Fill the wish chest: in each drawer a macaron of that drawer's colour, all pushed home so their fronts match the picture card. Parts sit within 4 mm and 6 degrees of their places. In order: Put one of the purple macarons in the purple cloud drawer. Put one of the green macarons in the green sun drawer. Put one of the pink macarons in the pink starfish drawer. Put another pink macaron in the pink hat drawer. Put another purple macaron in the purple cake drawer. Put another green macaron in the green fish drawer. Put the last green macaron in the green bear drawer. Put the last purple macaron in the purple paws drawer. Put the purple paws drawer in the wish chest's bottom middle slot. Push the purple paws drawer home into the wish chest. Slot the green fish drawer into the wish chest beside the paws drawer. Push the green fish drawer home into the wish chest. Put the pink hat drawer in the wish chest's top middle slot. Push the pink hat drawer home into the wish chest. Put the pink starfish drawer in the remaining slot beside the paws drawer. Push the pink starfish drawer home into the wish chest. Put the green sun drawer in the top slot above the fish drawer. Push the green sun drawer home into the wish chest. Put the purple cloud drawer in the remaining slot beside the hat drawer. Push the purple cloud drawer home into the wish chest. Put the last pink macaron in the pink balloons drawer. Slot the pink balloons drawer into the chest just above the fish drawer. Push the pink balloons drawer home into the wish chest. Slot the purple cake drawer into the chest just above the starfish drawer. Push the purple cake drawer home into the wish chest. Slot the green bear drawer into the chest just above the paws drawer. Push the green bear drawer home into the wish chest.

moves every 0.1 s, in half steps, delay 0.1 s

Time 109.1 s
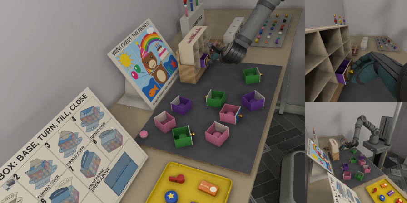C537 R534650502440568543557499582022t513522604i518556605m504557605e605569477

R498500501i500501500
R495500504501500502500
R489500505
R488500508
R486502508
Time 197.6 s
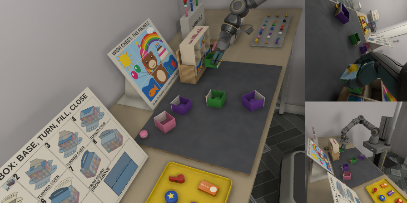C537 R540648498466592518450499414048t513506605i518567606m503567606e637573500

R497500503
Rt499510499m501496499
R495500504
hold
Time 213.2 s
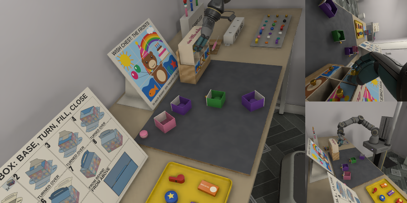C537 R522626493449584517468499405024t513521605i518557605m504558605e627572497

R554494464
R568498447
R579504434499498498500i500501501
R586510424499494498500i500501500m500501499
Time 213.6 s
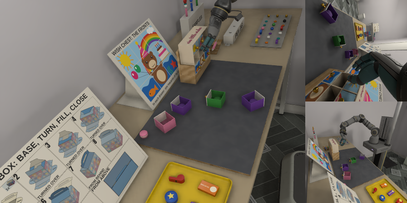C537 R529626488449584517468499405024t513521605i518557605m504558606e634568496

R590514421499488498500t500498500i500502500m500502499
R590520421498480501500t500495500i500504500m500505500
R587524426498472501500t500498500i500502500m500502500
R583528427498464501500t500493500i500506500m500506500
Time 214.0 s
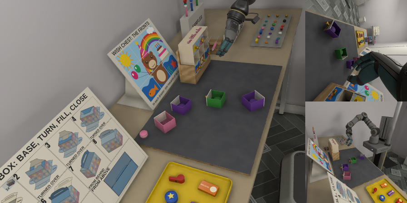C537 R544628475448584514473500404030t513518605i518560605m504561605e648563494

R577528426500458500500t500498500i500502500m500502500
R575530427500454500500t500493500i500507500m500507500
R573530427498452501500t500499500i500501500m500501500
R574530429498452501500t500493500i500506500m500506500
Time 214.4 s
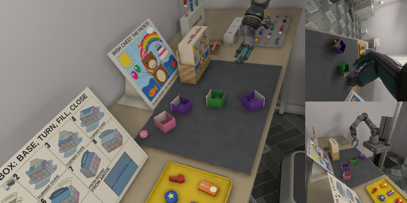C537 R555632465446584504491500400037t513515605i518564605m503564605e653565495

R574530429498454501500t500498500i500501500m500501500
R572532430500454500500t500493500i500507500m500507500
R566536432500456500500t500498500i500502500m500502500
R547546439500464500500t500493500i500507500m500507500
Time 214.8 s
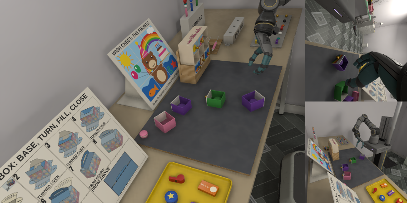C537 R568637452446584489519499402048t512509605i518570605m503570605e656570498

R527556449499472498500t500491500i500509500m500509500
R502566464499482498500
R485568477
R477558486
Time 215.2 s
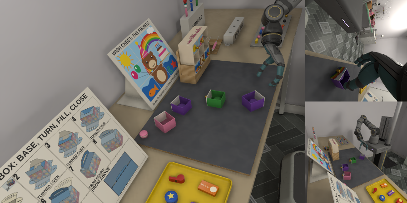C537 R572644444449584481533499406064t512501605i518578606m503578605e652572501

R481546491
R488528493
hold
hold
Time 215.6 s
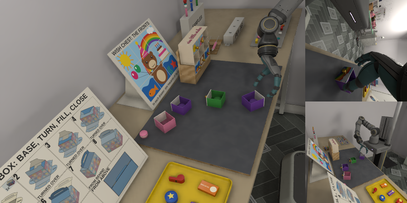C537 R569653442449584480535499406068t512499605i518579605m503580605e645576503

hold
hold
R496508501
R490516501
R485526498
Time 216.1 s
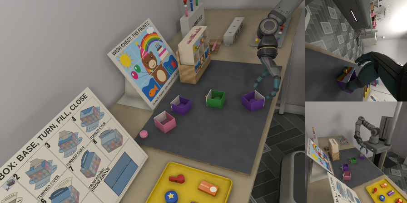C537 R569654442449584481534499406068t512499605i518579605m503580605e644576503

R481530497501500502500
R482530497
R484526496
hold
